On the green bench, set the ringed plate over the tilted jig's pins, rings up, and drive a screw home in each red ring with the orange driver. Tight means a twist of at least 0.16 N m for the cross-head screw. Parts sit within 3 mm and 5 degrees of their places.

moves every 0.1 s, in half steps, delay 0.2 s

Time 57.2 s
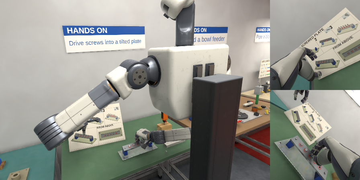C515 R493651482477586546437451560004t515537624i524557625m506555624r490540563l479540556e602605439 L401625484484591539533542415050t515486624i523421626m506421625r490460566l479461559e423563368

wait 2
R498502502
R498504504
R499508506
R498510504502502502500
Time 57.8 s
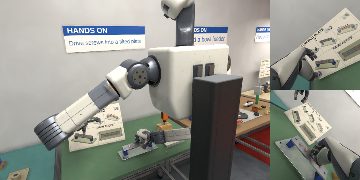C515 R493652482477586546437451560004t515537624i524557625m506555624r490540563l479540556e602605439 L401625484484591539533542415050t515486624i523421626m506421625r490460566l479461559e423563368

R498508504
R498504502500500500500
R500502502t499502499i499498499
hold
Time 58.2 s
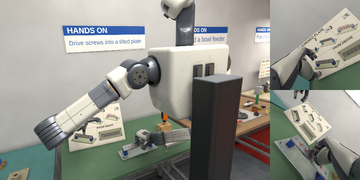C515 R493653483476585547438450560004t515537624i524556625m506555624r490540563l479540556e601605439 L401625484484591539533542415050t515486624i523421626m506421625r490460566l479461559e423563368

hold
hold
R500502500
R502502498
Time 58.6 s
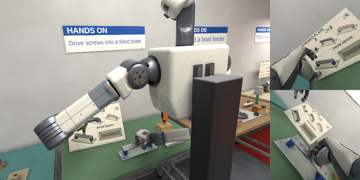C515 R493653483477586546438450560004t514537624i523556625m506555624r490540563l479540556e601605440 L401625484484591539533542415050t515486624i523421626m506421625r490460566l479461559e423563368

R502502500
R502500502
R500500504
R498498504
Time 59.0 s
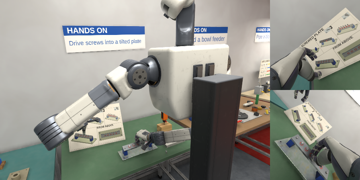C515 R493653483477586546438450560004t514537624i523556625m506555624r490540563l479540556e601605440 L401625484484591539533542415050t515486624i523421626m506421625r490460566l479461559e423563368

R496500502
R494500501
R496502498t501502500i500499500
R500502496
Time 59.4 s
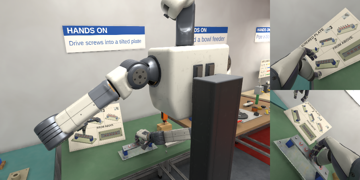C515 R493653483477586546438450560004t514537624i523556625m506555624r490540563l479540556e601605440 L401625484484591539533542415050t515486624i523421626m506421625r490460566l479461559e423563368

hold
R504502498
R502500502
hold
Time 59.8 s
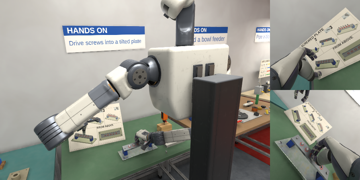C515 R493653483477586546438450560004t515537624i524556625m506555624r490540563l479540556e601605440 L401625484484591539533542415050t515486624i523421626m506421625r490460566l479461559e423563368

hold
hold
R498504502
R498508504
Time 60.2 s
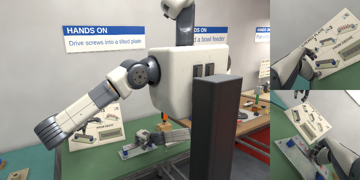C515 R493653483477586546438450560004t515537624i524556625m506555624r490540563l479540556e601605440 L401625484484591539533542415050t515486624i523421626m506421625r490460566l479461559e423563368

R498506504
hold
hold
hold
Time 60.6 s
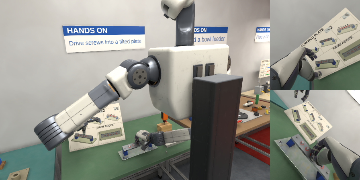C515 R493654484477586546438450560004t515537624i524556625m506555624r490540563l479540556e600605440 L401625484484591539533542415050t515486624i523421626m506421625r490460566l479461559e423563368

Rt501501500i500499500
Rt500499500i500499500
Rt500498500i500502500m500502500
Rt500496500i500505500m500505500
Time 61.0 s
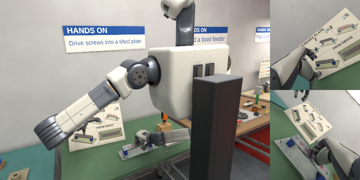C515 R493654484477586546438450560004t515536624i524557625m506555624r490540563l479540556e600605440 L401625484484591539533542415050t515486624i523421626m506421625r490460566l479461559e423563368

Rt500493500i500508500m500508501r500500501l500500501
Rm500507501r500500502l500500502
Rm500505501
Rt500499500r500500502
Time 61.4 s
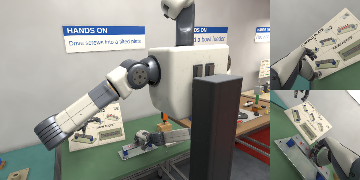C515 R493654484477586546438450560016t515531624i524562625m506561625r490540563l479540557e600605440 L401625484484591539533542415050t515486624i523421626m506421625r490460566l479461559e423563368

Rl500500501
hold
Rl500499501
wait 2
R502496498
R504492496
R513484491498500500500
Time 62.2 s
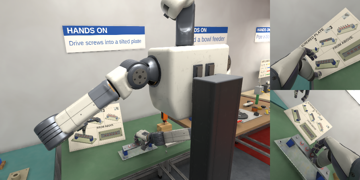C515 R493654484477586546438450560021t515529624i524565625m506564625r490540565l478539560e600605440 L401625484484591539533542415050t515486624i523421626m506421625r490460566l479461559e423563368

R525480486496500498500
R545478482490498495500
R563480485483496491500
R581488487479496488500e577486511
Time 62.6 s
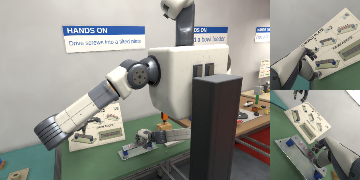C515 R496651482477587544437452561021t515529624i524565625m506564625r490540565l478539560e603605439 L401625484484591539533542415050t515486624i523421626m506421625r490460566l479461559e423563368

R592498492477496486500e584480523
R598508494475496486500e587474529
R598514496473496486500
R596522494473494486500
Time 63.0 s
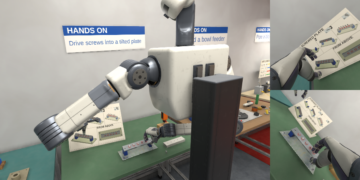C515 R512650479483594531432467565021t515529624i524565625m506564625r490540565l478539560e618602440 L401625484484591539533542416050t515486624i523421626m506421625r490460566l479461559e423563368

R590528496473494486500
R578530499477496486500
R562530501479496488500
R540526501485498491500
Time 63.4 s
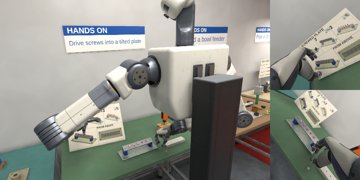C515 R531654477491599513427485567021t515529624i524565625m506564625r490540565l478539560e634596447 L401625484484591539533542416050t515486624i523421626m506421625r490460566l479461559e423563368

R524520502490498495500
hold
R504504500
hold
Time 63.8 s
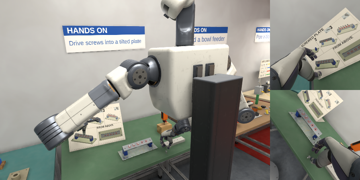C515 R539659477496600503426495567021t515529624i524565625m506564625r490540565l478539560e640592451 L401625484484591539533542415050t515486624i523421626m506421625r490460566l479461559e423563368

hold
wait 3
R500506500
R500512500
R500522502
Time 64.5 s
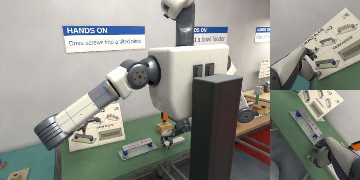C515 R539659476497600503426496567021t515529624i524565625m506564625r490540565l478539560e640592452 L401625484484591539533542415050t515486624i523421626m506421625r490460566l479461559e423563368

R500526502e494504501
R500528502e492506501
R500526500e494506497
R500520498e494504495
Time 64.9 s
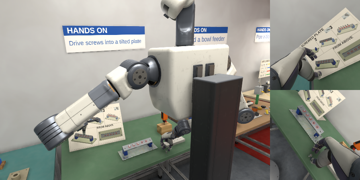C515 R539663477497600503426496567021t515529624i524565625m506564625r490540565l478539560e639592451 L401625484484591539533542415050t515486624i523421626m506421625r490460566l479461559e423563368

R500512500e496502496
R500506500502500500500e498500498
hold
hold
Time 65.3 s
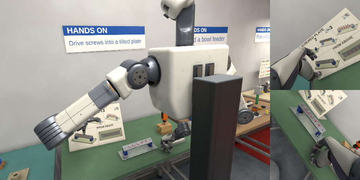C515 R539667477497600503426496567021t515529624i524565625m506564625r490540565l478539560e638593451 L401625484484591539533542415050t515486624i523421626m506421625r490460566l479461559e423563368

hold
Rt500505500i500495500m500495500
hold
R500498500t500505500i500494500m500495500
Rt500505500i500495500m500495500
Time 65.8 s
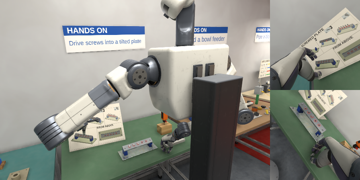C515 R539667477497600504426495567016t515531625i524562626m506562626r490540565l478539560e638593451 L401625484484591539533542415050t515486624i523421626m506421625r490460566l479461559e423563368

R500500500t500502499i500498499m500498499
Rt500503499i499498499m500498499r500500499l501500499
Ri500498500r499500500l501500500
Rt500502500i500498500m500498500r500500499l501500499
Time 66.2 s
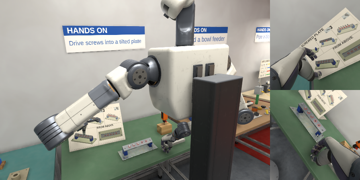C515 R539667477497600504426495567006t515536624i524557625m506557625r490540565l478539559e638593451 L401625484484591539533542415050t515486624i523421626m506421625r490460566l479461559e423563368

Rr500500498l500501498
Rm500499500
Rt500503500
hold
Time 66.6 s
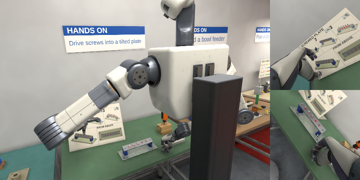C515 R539667477497600504426495567004t515536624i524556625m506556625r490540564l479539558e638593451 L401625484484591539533542415050t515486624i523421626m506421625r490460566l479461559e423563368

Rm500499500r500501499
Rt501503499i499498500m500498500l500500499
hold
Rt500502499
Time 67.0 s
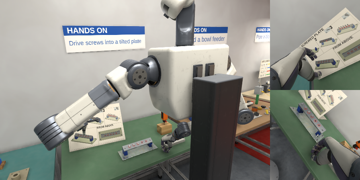C515 R539667477497600504426495567004t515537625i524556625m506556625r490541563l479540557e638593451 L401625484484591539533542415050t515486624i523421626m506421625r490460566l479461559e423563368

Rt500501499m500499499r500500501l501500500
Rl501500501
Ri500499500
Rt500503500
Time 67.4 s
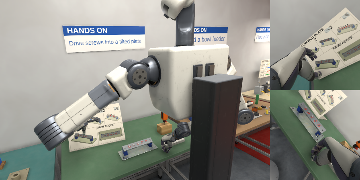C515 R539667477497600504426495567004t515537624i523556626m506555625r490541562l479540556e638593451 L401625484484591539533542415050t515486624i523421626m506421625r490460566l479461559e423563368

Ri500499499
Ri500498499
R498494500t500503499r500500499
R496488500t500502499i500499500
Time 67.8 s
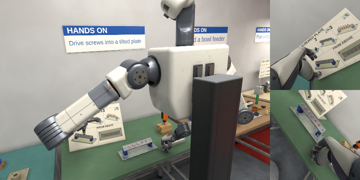C515 R539667477497600504426495567004t515537625i524555625m506556625r490541563l479540557e638593451 L401625484484591539533542415050t515486624i523421626m506421625r490460566l479461559e423563368

R488474501504502502500
R476462502508502505500r500500501
R454452504515504509500
R434450508521504512500t500503499
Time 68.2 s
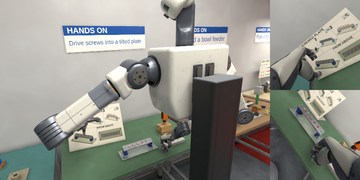C515 R538664477496600505426494567004t515537624i524556626m506556625r490541563l479540557e638593451 L401625484484591539533542415050t515486624i523421626m506421625r490460566l479461559e423563368

R416454509527504514500e443532469
R405460512529504516500i499498499r500500499
R399468517531506515500l500500499
R403478516532506517500
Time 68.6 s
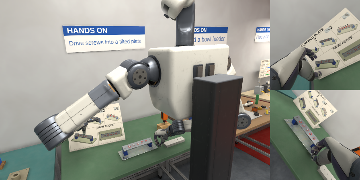C515 R524654479488597520429478567003t515537624i524556626m506556625r490541564l479540557e631597445 L401625484484591539533542415050t515486624i523421626m506421625r490460566l479461559e423563368

R415490517527506516500
R431500516523504514500e437516487
R453504514517502509500
R473506508512500505500
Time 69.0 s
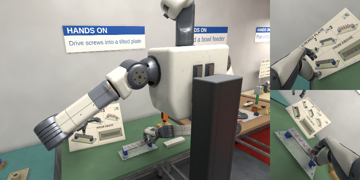C515 R506650483480590539435458563003t515537624i523555625m506556625r491541563l479540557e615603438 L401625484484591539533542415050t515486624i523421626m506421625r490460566l479461559e423563368

R488506505
hold
hold
hold
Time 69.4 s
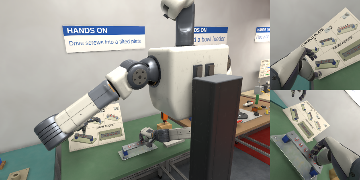C515 R500651485477586546437451560003t515537624i523555625m506556625r491541563l479540556e608605438 L401625484484591539533542415050t515486624i523421626m506421625r490460566l479461559e423563368

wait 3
R500502502500502502500
R500506504
R499508506
R499508506500500502500
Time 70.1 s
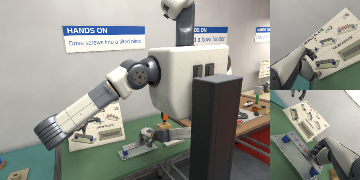C515 R500651485477586546437451560003t515537624i523555625m506556625r491541563l479540556e608605438 L401625484484591539533542415050t515486624i523421626m506421625r490460566l479461559e423563368

R498508504
R500506502
hold
hold
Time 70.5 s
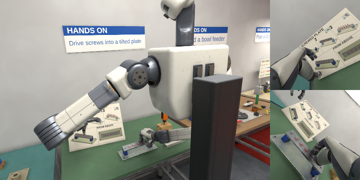C515 R500653486476585546438450561003t515537624i523555625m506556625r491541563l479540556e608605439 L401625484484591539533542415050t515486624i523421626m506421625r490460566l479461559e423563368

R500502500
R500504500
R502502500
R502500502
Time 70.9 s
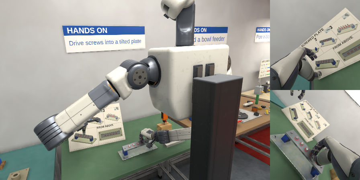C515 R500653486476585546438450561003t515537624i523555625m506556625r491541563l479540556e608605439 L401625484484591539533542416050t515486624i523421626m506421625r490460566l479461559e423563368

R500500504
R498500504
R496500502
R496500500
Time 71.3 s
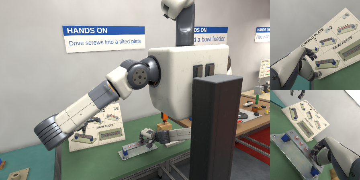C515 R500653487476585546438450561003t515537624i523555625m506556625r491541563l479540556e608605439 L401625484484591539533542415050t515486624i523421626m506421625r490460566l479461559e423563368

R496500498
R498502496
R502502498
R504502498
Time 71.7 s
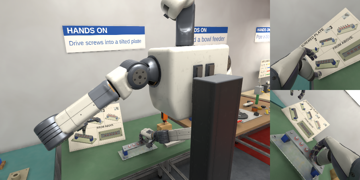C515 R500653487476585546438450561003t515537624i523555625m506556625r491541563l479540556e607605439 L401625484484591539533542415050t515486624i523421626m506421625r490460566l479461559e423563368

R502500500
R500498502
hold
hold
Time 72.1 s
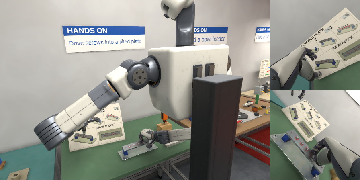C515 R500654486476585546438450561003t515537624i523555625m506556625r491541563l479540556e607605439 L401625484484591539533542415050t515486624i523421626m506421625r490460566l479461559e423563368

hold
R498504502
R498508504
hold
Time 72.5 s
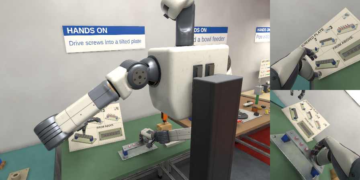C515 R500653487476585546438450561003t515537624i523555625m506556625r491541563l479540556e607605439 L401625484484591539533542415050t515486624i523421626m506421625r490460566l479461559e423563368

hold
hold
Ri500499500
Rt500501500m500499500
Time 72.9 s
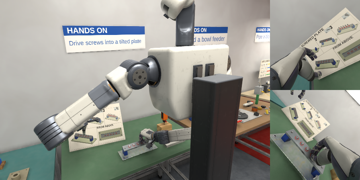C515 R500654487476585546438450561003t515537624i523555625m506556625r491541563l479540556e607605439 L401625484484591539533542415050t515486624i523421626m506421625r490460566l479461559e423563368

Rt500499500i500501500m500501500
Rt500497500i500503500m500503500
Rt500495500i500506500m500506500
Rt500493500i500508500m500508500r500500502l500500501
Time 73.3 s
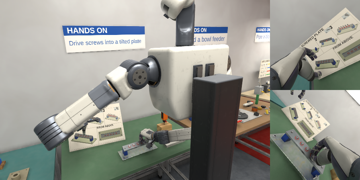C515 R500654487476585546438450561004t515537624i524556626m506556625r491541563l479540556e607605439 L401625484484591539533542415050t515486624i523421626m506421625r490460566l479461559e423563368

Rl500500502
hold
Rr500500502
Rl500499501
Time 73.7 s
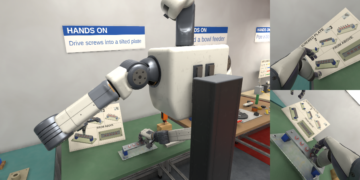C515 R500654487476585546438450561019t515530624i524563625m506564625r491541564l479540557e607605439 L401625484484591539533542415050t515486624i523421626m506421625r490460566l479461559e423563368

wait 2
R502496498
R503488494500498498500
R509476489502492496500
R513470489503488494500
